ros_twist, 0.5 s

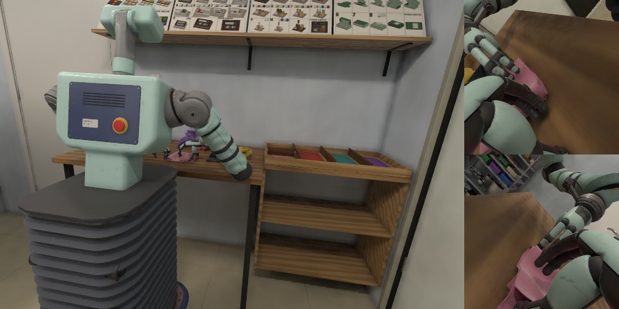R 409 -86 823, -1 37 -93, 0 93 37, 44, tips 13 11 104, 18 67 105, 3 68 105. L 416 51 812, 1 0 -100, 8 100 0, 44, tips 12 -11 105, 18 -68 105, 3 -67 105. Base. Camera -650 -471 1158, 95 13 -27, 15 -99 6

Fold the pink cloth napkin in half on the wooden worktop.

right_twist: {linear: {x: 0.000, y: -0.018, z: -0.001}, angular: {x: 0.00, y: 0.00, z: 0.00}}
right_gripper: {position: 0.045}
right_thumb: {thumb_x: 0.000, thumb_y: 0.000, thumb_z: 0.000}
right_index: {index_x: 0.000, index_y: 0.000, index_z: 0.000}
right_middle: {middle_x: 0.000, middle_y: 0.000, middle_z: 0.000}
left_twist: {linear: {x: 0.000, y: -0.001, z: 0.000}, angular: {x: 0.00, y: 0.00, z: 0.00}}
left_gripper: {position: 0.045}
left_thumb: {thumb_x: 0.001, thumb_y: 0.002, thumb_z: 0.000}
left_index: {index_x: 0.000, index_y: 0.000, index_z: 0.000}
left_middle: {middle_x: 0.000, middle_y: -0.002, middle_z: 0.000}
cmd_vel: {linear: {x: 0.000, y: 0.000}, angular: {z: 0.000}}
